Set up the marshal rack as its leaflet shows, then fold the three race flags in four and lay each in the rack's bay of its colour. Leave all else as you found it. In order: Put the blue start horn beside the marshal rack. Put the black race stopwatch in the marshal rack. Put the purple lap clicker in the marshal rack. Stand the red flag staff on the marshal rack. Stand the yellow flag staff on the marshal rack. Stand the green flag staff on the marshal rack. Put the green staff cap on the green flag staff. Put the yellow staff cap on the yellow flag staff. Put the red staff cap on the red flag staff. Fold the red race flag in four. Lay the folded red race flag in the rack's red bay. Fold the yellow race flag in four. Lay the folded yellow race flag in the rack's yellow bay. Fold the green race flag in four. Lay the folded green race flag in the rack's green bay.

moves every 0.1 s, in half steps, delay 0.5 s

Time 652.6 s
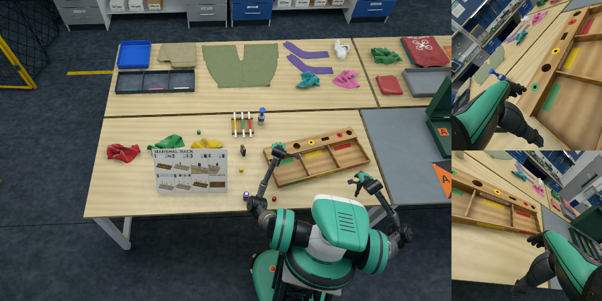C558 R677886434500600500524500597096t515488623i521606624m504606625r487607622l472604602e722893371 L578893485500600500476500403096t515512623i521394624m504394625r487393622l472396602e542908415

hold
E509499
E532498
E565496
E599494
E627492
E644490
E647490
E635491
E611493
E575495
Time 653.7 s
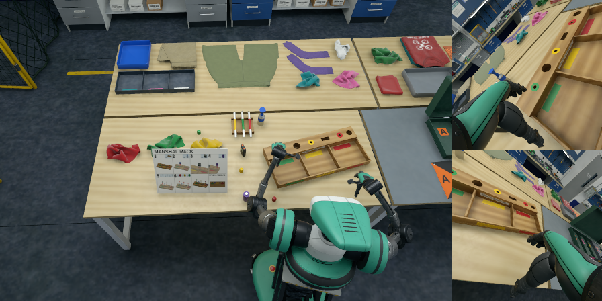C558 R677886434500600500524500597096t515488623i521606624m504606625r487607622l472604602e722893371 L578893485500600500476500403096t515512623i521394624m504394625r487393622l472396602e542908415

hold
hold
hold
hold
hold
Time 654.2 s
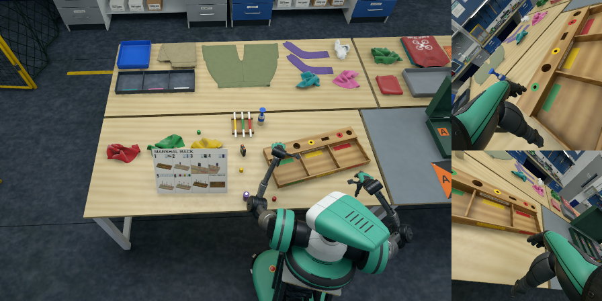C558 R677886434500600500524500597096t515488623i521606624m504606625r487607622l472604602e722893371 L578893485500600500476500403096t515512623i521394624m504394625r487393622l472396602e542908415

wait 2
R499492499 L499492499
R500476497e495482497 L499474499e495474497
R500456497503500500500e490464492 L500454497501500499500e490450492
R500442497e488450489 L500440497e489436491
R499446496e488454495 L499446496e492440491
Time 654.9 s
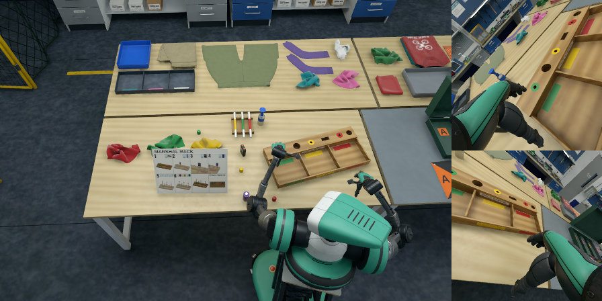C558 R677886434500600500524500597096t515488623i521606624m504606625r487607622l472604602e722893371 L578893485500600500476500403096t515512623i521394624m504394625r487393622l472396602e542908415

R500452500e489456494 L500454500e495446491
R500462503e489458491 L500462503e495450488
R500468503497500500500e489462488 L500470503e494452487
R499476501e490468482 L500478500e492458483
R500490500e491486487 L500494500499500501500e494476487
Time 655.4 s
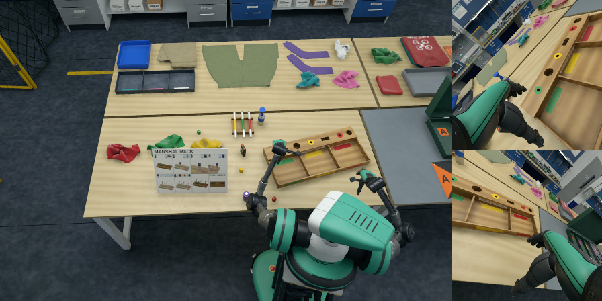C558 R677876434500600501524499597096t515488623i521606624m504606625r487607622l472604602e720887370 L578883484501600500476501403096t515512623i521394624m504394625r487393622l472396602e541900415

R500502500 L500502500
hold
hold
hold
hold
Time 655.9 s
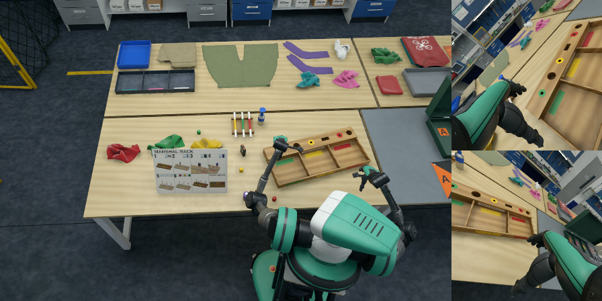C558 R677868434500600500524500597096t515488623i521606624m504606625r487607622l472604602e717877368 L578875485501600500476500403096t515512623i521394624m504394625r487393622l472396602e539887412

B502500496
B509500488
B517499477
B525498466
B531497457
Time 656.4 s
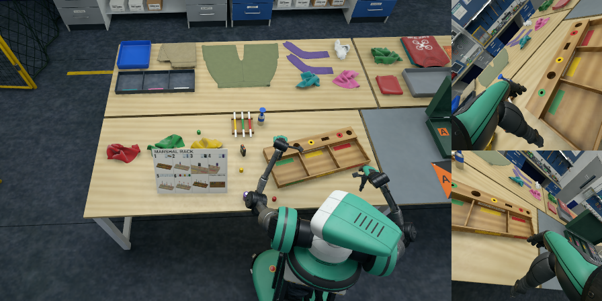C558 R677868435500600500524500597096t515488623i521606624m504606625r487607622l472604602e717877367 L578876485500600499476499403096t515512623i521394624m504394625r487393622l472396602e539886411

B535497451
B537497447
B538497447
B537496449
B533497454
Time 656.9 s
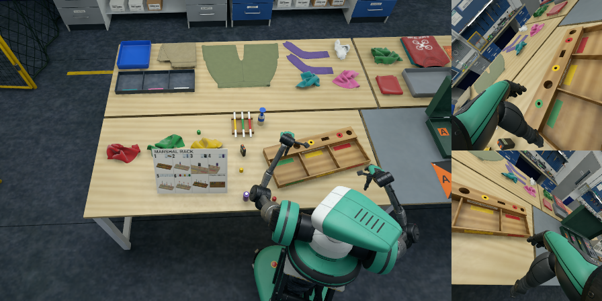C558 R687868436500600500531500595096t515488623i521606624m504606625r487607622l472604602e720877366 L591876494500600500469500405096t515512623i521394624m504394625r487393622l472396602e545886421

B527498462
B520499472
B512499484
hold
hold
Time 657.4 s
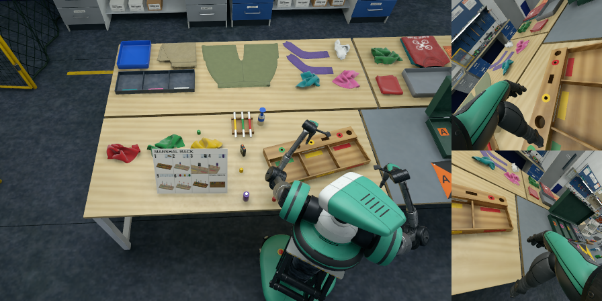C558 R711868438500600500548500588096t515488623i521606624m504606625r487607622l472604602e731877363 L627876512500600499452499412096t515512623i521394624m504394625r487393622l472396602e569886448

hold
hold
hold
E499501
E483506
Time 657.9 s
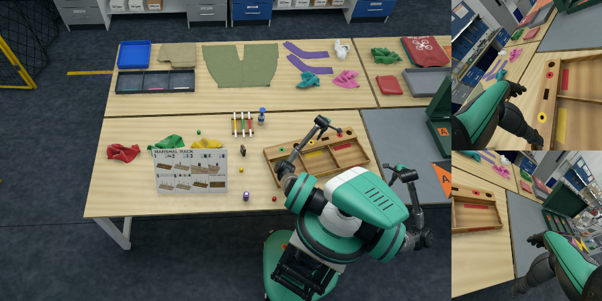C558 R720868438500600500554500584096t515488623i521606624m504606625r487607622l472604602e736877361 L642876517500600499446499416096t515512623i521394624m504394625r487393622l472396602e581886460

E455516
E421527
E397535
E393537
E411531
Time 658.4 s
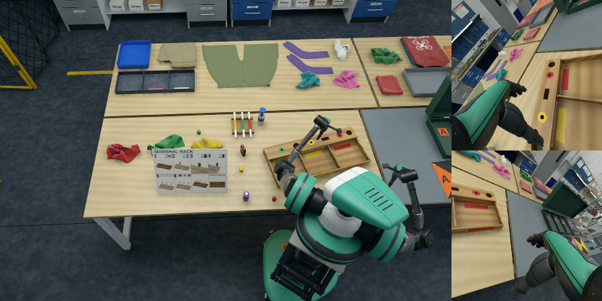C558 R720868438500600500554500584096t515488623i521606624m504606625r487607622l472604602e736877361 L641876517500600500446500416096t515512623i521394624m504394625r487393622l472396602e581886460

hold
hold
hold
hold
hold
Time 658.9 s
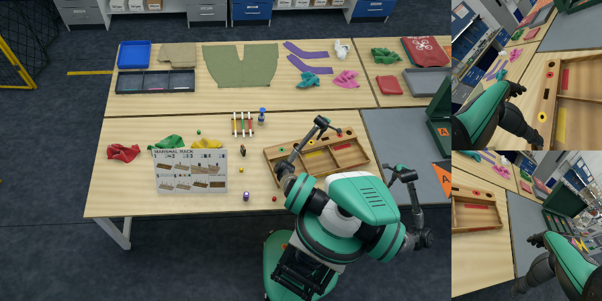C558 R720868438500600500554500584096t515488623i521606624m504606625r487607622l472604602e736877361 L641876517500600500446500416096t515512623i521394624m504394625r487393622l472396602e581886459

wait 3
Lr500504501
Li501500500m501500500r500524499l501512505
Li502500500m502500500r501558481l504543504
Lr502560455l507563481
Li502500500r503539450l506550456
Ll503523458
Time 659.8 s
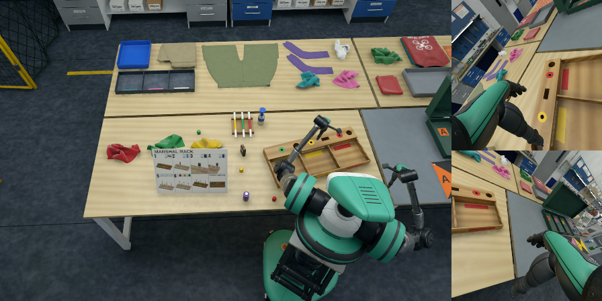C558 R720868438500600500554500584096t515488623i521606624m504606625r487607622l472604602e736877361 L641876517500600500446500416096t515512623i521394624m504394625r487393622l472396602e581886459

Lr501501489l500502475
Lr500500498l500500494
L494500502500498500500r500499496l500499496
L478500509500492496500
L459502518502482492500t500499500i500501500m500501500r500500498l501500498
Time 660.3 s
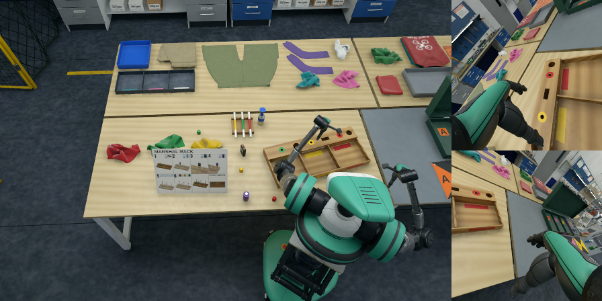C558 R720868438500600500554500584096t515488623i521606624m504606625r487607622l472604602e736877361 L641876517500600500446500416096t515512623i523394624m506394625r489460582l478459586e581886459

L441504528504474488500r500500499l501500499
L429504533503470486500i500502501r500500499
L425502533501470486500t500499501i500501501m500502500
L425502533501470486500t500498501m500503500
L427504533503468486500
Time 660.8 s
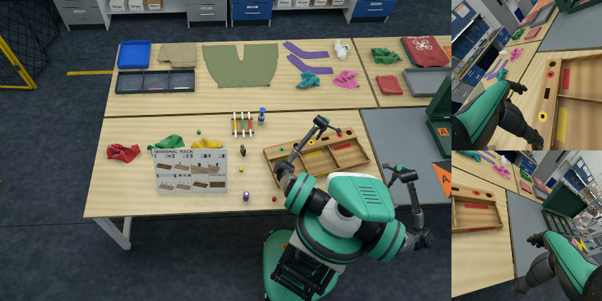C558 R720868438500600500554500584096t515488623i521606624m504606625r487607622l472604602e736877361 L640876518501600500448500415096t515512623i524395624m506394625r490460568l478461560e580886459

L425506533503468486500t500499500m500501500
L423506533503468486500t500494501i500502500m500503500r500500499
L421506533501468486500t500498500i500501500m500502500
L423508533501468486500i500498499m500501500
L425508533503468486500t500501500i500498499m500501500
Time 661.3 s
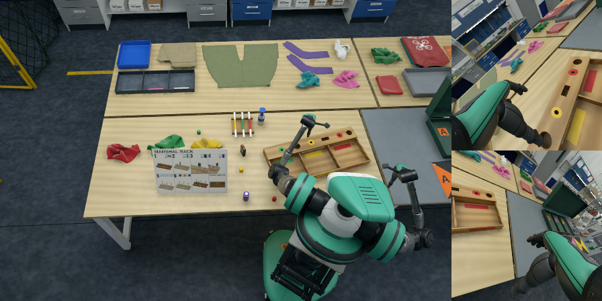C558 R720868438500600500554500584096t515488623i521606624m504606625r487607622l472604602e736877361 L623876526512599503471507405096t515511623i524397625m506396625r490460566l479461559e573890455

L425506533503468486500
L425506533503468486500t500498500m500502500
L427506533503468486500i500497498
L429506533504468488500t500498500m500502500
L429504531501468486500i501496498
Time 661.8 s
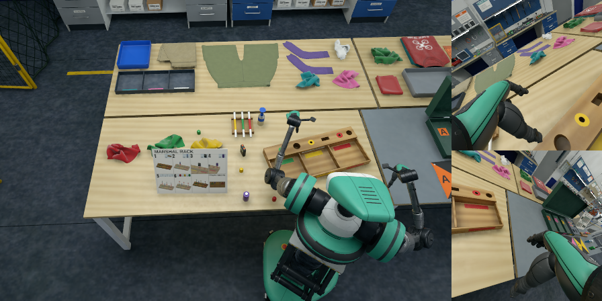C558 R720868438500600500554500584096t515488623i521606624m504606625r487607622l472604602e736877361 L604878535524597510500510401091t515507624i523403627m506399625r490460566l479461559e567893450

L427502531501468486500t500499500i501496498m500502500
L427502531503468486500i501496498
L427504531504468488500t500495501i500494498m500502500
L427506531503468486500t500499500i500492498m501501500
L427506533503468486500t500498500i500496498m501502500
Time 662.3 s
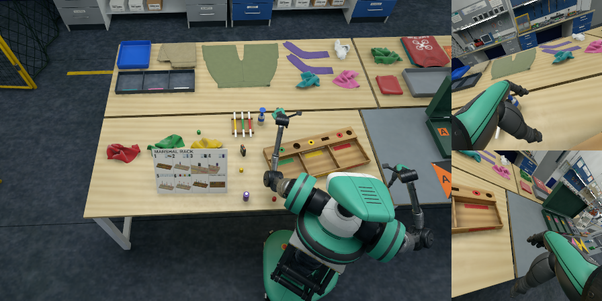C558 R720868438500600500554500584096t515488623i521606624m504606625r487607622l472604602e736877361 L586880544532593520529511405087t515505624i523405627m506401625r490460566l479461559e566894448

L427504531503468486500
L429504531503468486500t500499500i500502499m500502500
L429504531503468486500i500504500
L441516532502470488500t500498500i500505500m500502500
L473548531t500497500i500501500
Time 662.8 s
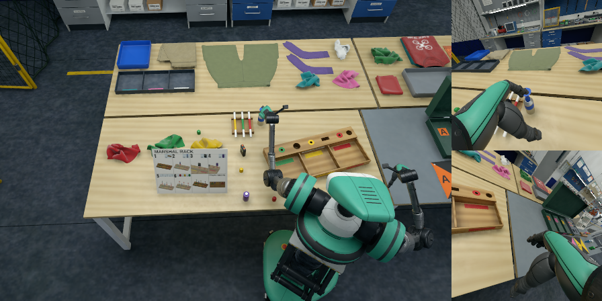C558 R720868438500600500554500584096t515488623i521606624m504606625r487607622l472604602e736877361 L568880553536588531555507417084t515502625i523403627m506403625r490460566l479461559e566893450

L507578530t499500500m500501500
L521584523t500499500i500501500m500501500
L519568519t500493500i500505500m500504500r500499499l500500499
L513552514t500499500i500503500m500501500r500500501l500500501
L508536510r500500501l500500501
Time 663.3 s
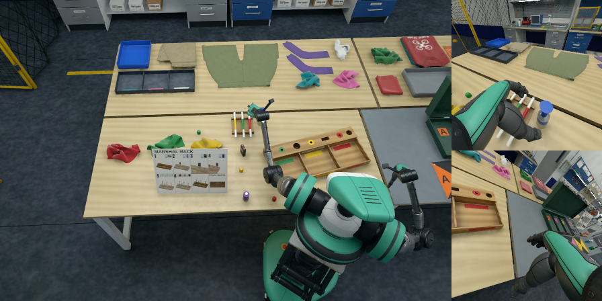C558 R720868438500600500554500584096t515488623i521606624m504606625r487607622l472604602e736877361 L550882561537582543576500435081t515501625i523404626m507406625r490460566l479461559e566889454

L504520504l500500501
hold
hold
hold
hold
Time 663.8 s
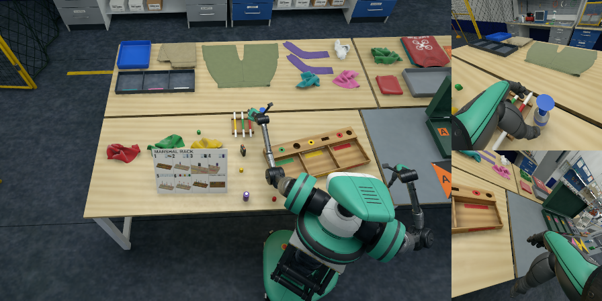C558 R720868438500600500554500584096t515488623i521606624m504606625r487607622l472604602e736877361 L553900567537582544577500436072t515496625i523408625m507409625r490460565l479461559e569892452

hold
L502498500
hold
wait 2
L504508506m500501500
L508520512t500494500i500503500m500503500r500500499l500500499
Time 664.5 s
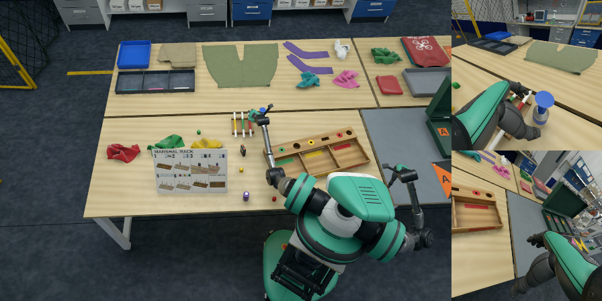C558 R720868438500600500554500584096t515488623i521606624m504606625r487607622l472604602e736877361 L553902568536582544577500437076t515499625i523408625m507408625r490460566l479461560e569892452

L515532519t500499500i500502500m500502500
L519538523t500496500i500502500m500502500
L519536521t500485499i500508500m500509499r500500498l500500498
L517530517t500497500i500504500m500504500r500500501l500500501
L512524512t500493500i500505500m500505500r499500500l501500500
L508518510t500506500i500499500m500498501r500500501l500500501
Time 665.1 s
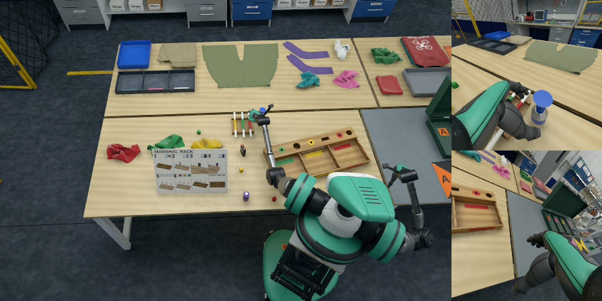C558 R720868438500600500554500584096t515488623i521606624m504606625r487607622l472604602e736877361 L554904569536582544577500436075t515498625i523408625m507409625r490460566l479461560e570892452

L504510504
hold
hold
hold
Lt500497500i500502500m500503500
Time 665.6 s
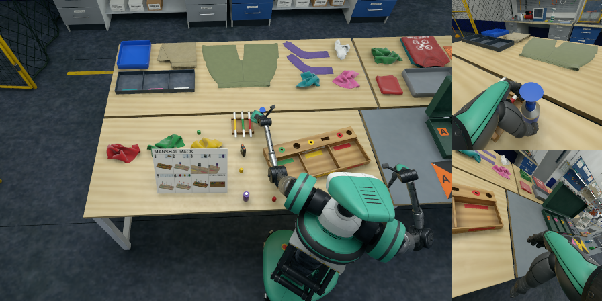C558 R720868438500600500554500584096t515488623i521606624m504606625r487607622l472604602e736877361 L558912574536582544577500436059t515489625i523415625m507415625r490460566l479461559e572891454

Lt500495500i500504500m500505500
Lt500495500i500504500m500505500
Lt500495500i500505500m500505500
Lt500496500i500505500m500506500
Lt500496500i500505500m500506500
Lt500496500i500505500m500506500
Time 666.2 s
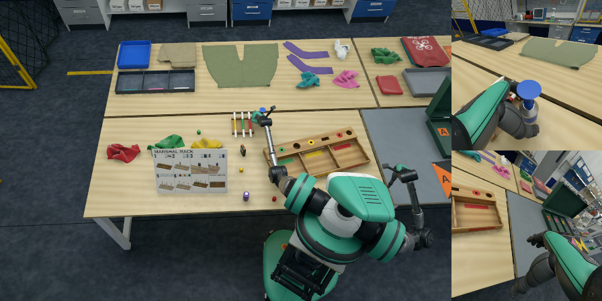C558 R720868438500600500554500584096t515488623i521606624m504606625r487607622l472604602e736877361 L559914574536582544577500437062t515491624i523415625m507415626r490460566l478461559e573891454

Lt500496500i500505500m500506500
Lt500496500i500505500m500506500
Lt500496500i500505500m500501500
Lt500501500i500505500m500500499
Li500505500
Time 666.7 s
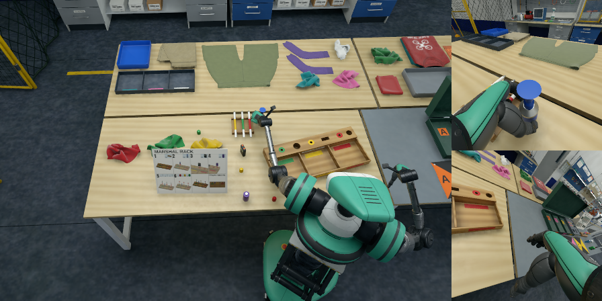C558 R720868438500600500554500584096t515488623i521606624m504606625r487607622l472604602e736877361 L559914574536582544577500436047t515485624i523422626m507424626r490460566l478461559e573891454

Lt500494499i500502499m500505498
Lt501483497i500505498m499509498r500499498l501499498
Lt502475495i499509498m499512497r500500497
Lt502475494i499510498l501499497
L500486500m500512496r500500497
L500464500i499511497r500500497l500500498
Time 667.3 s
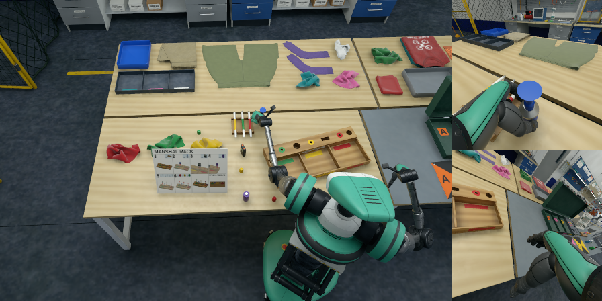C558 R720868438500600500554500584096t515488623i521606624m504606625r487607622l472604602e736877361 L559914574536582544577500437041t515484625i523429626m507427625r490460566l478461559e573891454

L504438498m500513496l500500498
L512420490r500500497l500500498
L523414475500502500500
L536418460500504500500r500499497l500499498
L550438448500506500500e507520480
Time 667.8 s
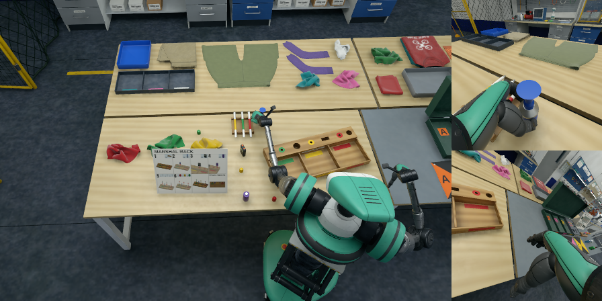C558 R720868438500600500554500584096t515488623i521606624m504606625r487607622l472604602e736877361 L559913574536582544577500436037t516481624i524429625m506428625r491460563l479460556e573891454

L562462439500508500500
L567486435500510500500r499499498l500499498
L569500431500510498500
L569506429498508498500
L571504427498508500500r500498499
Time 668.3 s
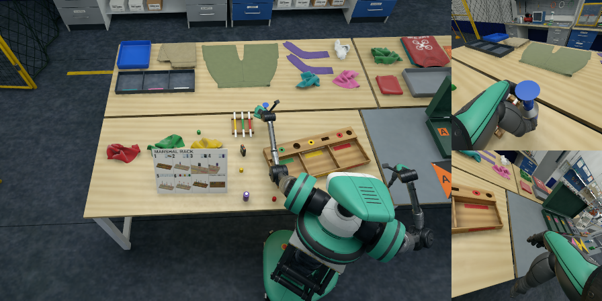C558 R720868438500600500554500584096t515488623i521606624m504606625r487607622l472604602e736877361 L563895570537582544577500436037t516481624i524430625m506429625r491460559l479460554e574890455

L571502427498510500500
L569502429500510500500e498526452
L567504431500508498500e482522455
L569504431498508498500e484520457
L569504431498510500500e478514461
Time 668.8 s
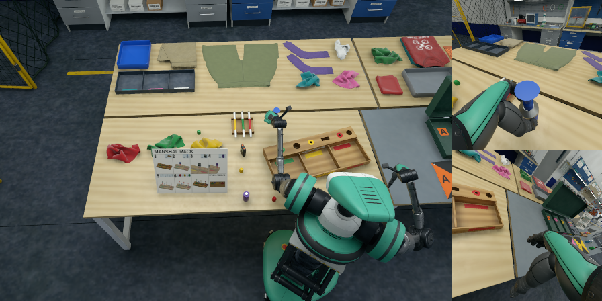C558 R720868438500600500554500584096t515488623i521606624m504606625r487607622l472604602e736877361 L579891554540582542572500431037t516481624i524430625m506429625r490458556l478458551e578899444

L573506427498510500500e482514461
L567508431500508500500e483512465
L560508444500508498500e483508473
L541514462e477502481
L521526481e483502481
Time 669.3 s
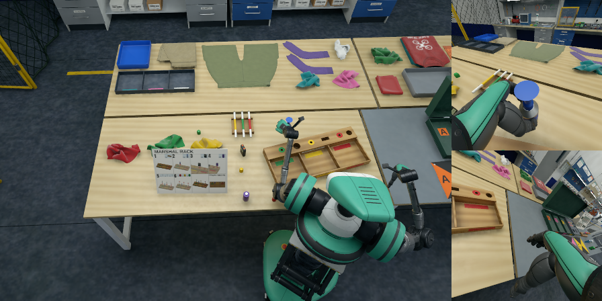C558 R720868438500600500554500584096t515488623i521606624m504606625r487607622l472604602e736877361 L597891536542582540568500427037t516481624i524430625m506429625r490457555l478458551e578906433

L506528494
hold
L500504500
hold
hold
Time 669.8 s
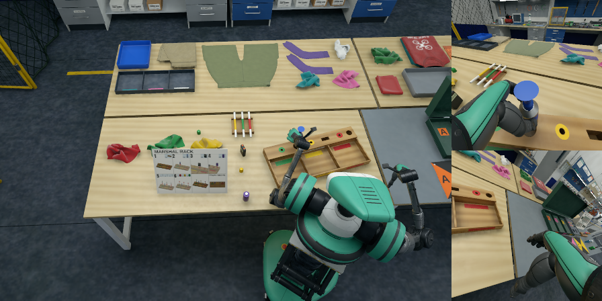C558 R720868438500600500554500584096t515488623i521606624m504606625r487607622l472604602e736877361 L612893521545582537563501422037t516481624i524430625m506429625r490457555l478458551e574908425

L498500498498500502500
L498502498496500506500
L498504500494500508500
L498506500494500508500
L498504498494500506500
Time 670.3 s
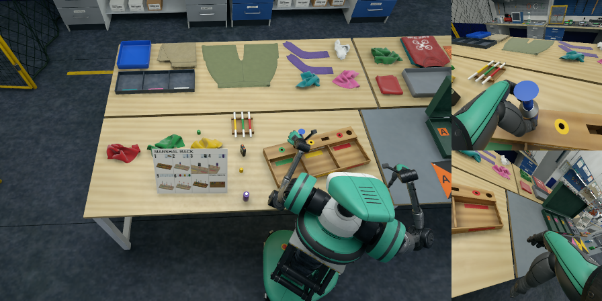C558 R720868438500600500554500584096t515488623i521606624m504606625r487607622l472604602e736877361 L613897520545582536563500422037t516481624i524430625m506429625r490457555l478458551e572908422

L500502498496500504500
hold
L500500500
hold
hold
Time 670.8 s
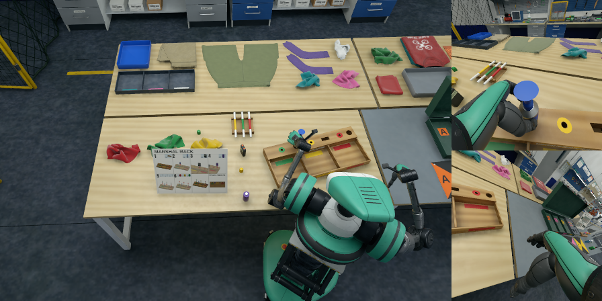C558 R720868438500600500554500584096t515488623i521606624m504606625r487607622l472604602e736877361 L612898520541585534563500422037t516481624i524430625m506429625r490457555l478458551e572908424

L500502500
L502504500502500500500
hold
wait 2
L500502498
L500504498
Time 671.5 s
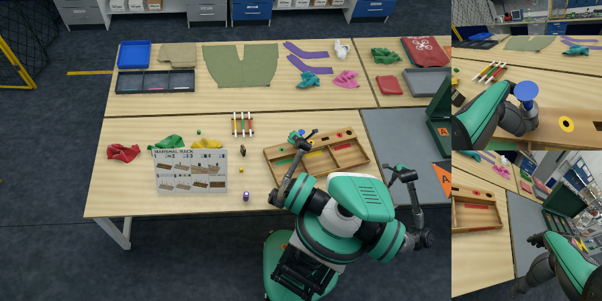C558 R720868438500600500554500584096t515488623i521606624m504606625r487607622l472604602e736877361 L612899520539586532563500422037t516481624i524430625m506429625r490457555l478458551e572908425

L498508500
L498510500
L498512500
L500514500
L500514500
L500514500
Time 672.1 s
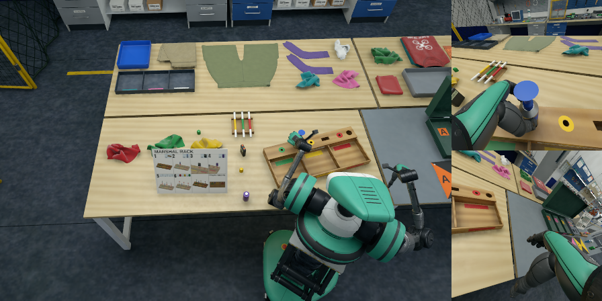C558 R720868438500600500554500584096t515488623i521606624m504606625r487607622l472604602e736877361 L612900520539586533563501422037t516481624i524430625m506429625r490457555l478458551e572908424

hold
hold
hold
L500504500
L500510500
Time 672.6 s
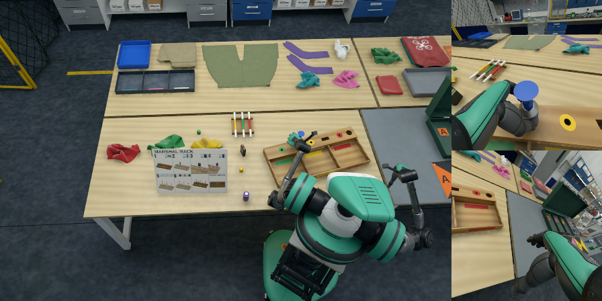C558 R720868438500600500554500584096t515488623i521606624m504606625r487607622l472604602e736877361 L612904520539586533563501422037t516481624i524430625m506429625r490457555l478458551e572908422

L500516498
L500518498
L500518500
L500516500
L500512500
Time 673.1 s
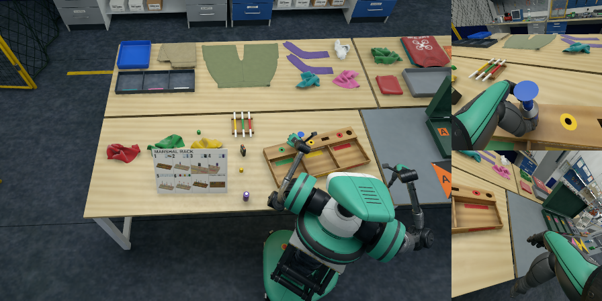C558 R720868438500600500554500584096t515488623i521606624m504606625r487607622l472604602e736877361 L612906520539586533563501422037t516481624i524430625m506429625r490457555l478458551e572909421

L500510500
L500508500
L500508500
hold
hold
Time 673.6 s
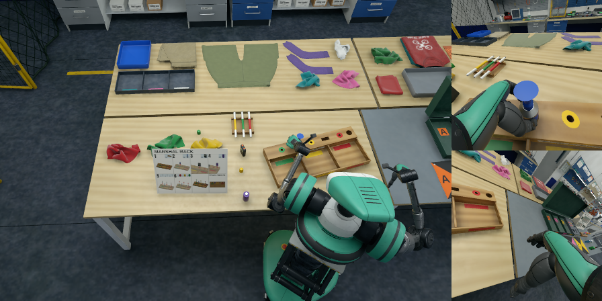C558 R720868438500600500554500584096t515488623i521606624m504606625r487607622l472604602e736877361 L612910520539586533563501422037t516481624i524430625m506429625r490457555l478458551e571909419

hold
L500502500t500482496i498508498m500510496
L500500500t500494499i499503499m500504499
Lt500501500i500499500m500499500
Lt500501500
Lt500501500i500498500m500498500
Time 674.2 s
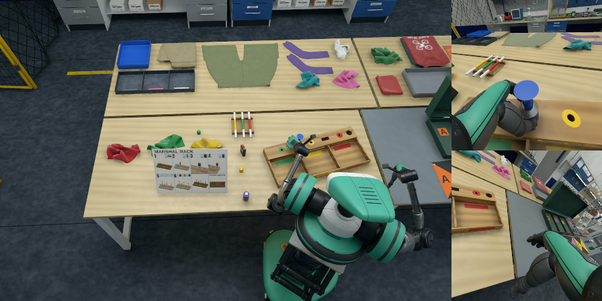C558 R720868438500600500554500584096t515488623i521606624m504606625r487607622l472604602e736877361 L612911520540586533563501422037t516481624i524430625m506429625r490457555l478458551e571909418

Lt500502500i500498500m500498500
Lt500505500i500493500m500493500r500501501l500501501
Lt500510500i500488500m500489500r500501502
Lt499511500i500486500m500487500r500502506l501502505
Lt499507500r500501504l500501503
Lr500501507l501501506
hold
Lr500501505l501501504
Lr500500502l500500502
